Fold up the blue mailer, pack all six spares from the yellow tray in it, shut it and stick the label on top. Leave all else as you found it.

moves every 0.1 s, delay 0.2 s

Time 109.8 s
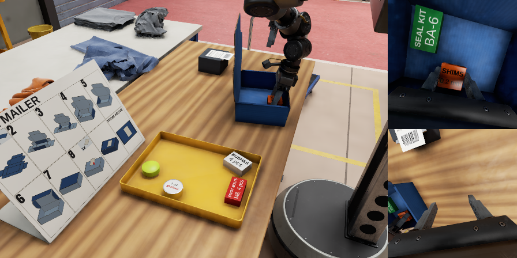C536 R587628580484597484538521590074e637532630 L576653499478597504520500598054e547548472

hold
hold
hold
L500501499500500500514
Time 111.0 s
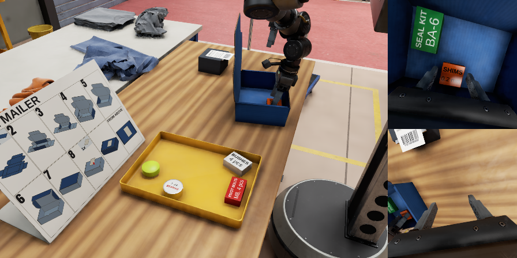C536 R586628580484597484538521590074e637532630 L575649499478597505520500598068e546549470

L480456467499495500500e483446482
L471471449499492500500e476464456
L466482439500491500500
L464490436500490500500
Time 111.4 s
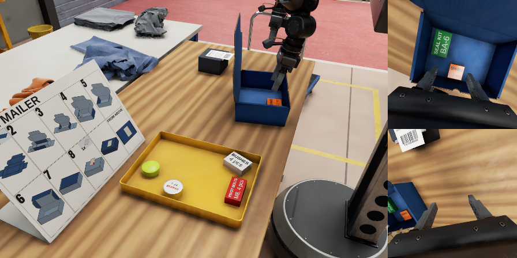C536 R587628581484597484538521590074e637533630 L569628488477597503515500599068e539526464

L465495438500490500500
L466496441500490500500
L467496442499491500500
L465496442499491500500e505498408
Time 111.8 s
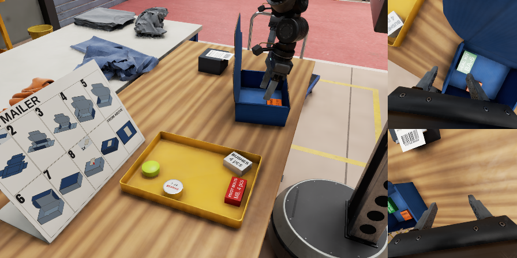C536 R586628580484597484538521590074e637532630 L555625464477597501501499600068e531523432

L461498441500490500500e514504401
L458501441500490500500e523508406
L455505443500490500500e528508420
L453509447500490500500e527505439
